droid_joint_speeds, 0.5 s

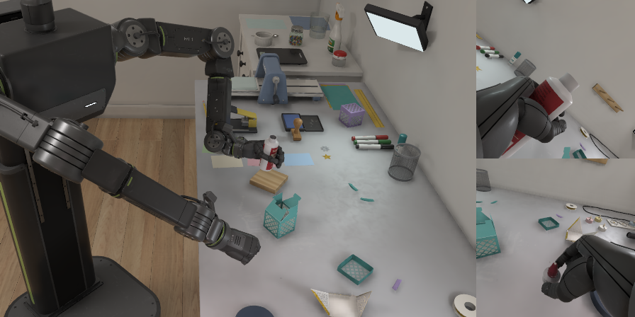R joints 91 -6 -141 63 -8 2 168, 565 139 847, -21 43 -88, 90 44 0, 12, tips 12 22 105, 12 56 105, 6 38 53, -9 36 47, -18 35 43. L joints 28 78 -90 107 -59 -78 -131, 440 432 901, 96 -29 -1, -29 -95 -6, 2, tips 12 -29 103, 18 -45 104, 4 -42 104, -11 -40 101, -23 -47 91. Torso joints 743. Camera 1042 -528 1685, -50 65 -57, 76 64 6

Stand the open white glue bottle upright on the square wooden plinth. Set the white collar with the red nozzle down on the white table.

[-0.35, -0.11, -0.03, -0.39, 0.04, -0.02, -0.06, 1.00, 0.000, 0.000, 0.000, 0.000, 0.000, 0.000, 0.000, 0.000, 0.000, 0.000, 0.000, 0.000, 0.000, 0.000, 0.000, -0.12, -0.21, -0.04, -0.51, -0.08, 0.07, 0.33, 1.00, 0.000, 0.000, 0.000, 0.000, 0.000, 0.000, 0.000, 0.000, 0.000, 0.000, 0.000, 0.000, 0.000, 0.000, 0.000, 0.000]
